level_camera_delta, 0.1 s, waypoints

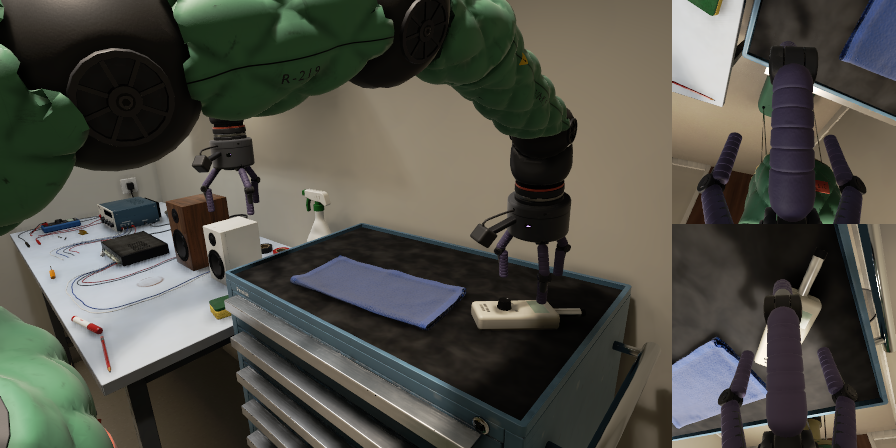R 298 298 595, 10 98 15, 75 3 -67, 82. L -215 208 820, 0 100 -1, 100 0 8, 102. Camera 1331, -2 29 96, 100 7 0

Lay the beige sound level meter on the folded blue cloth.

R486497493495552512520 L500500500501500500500
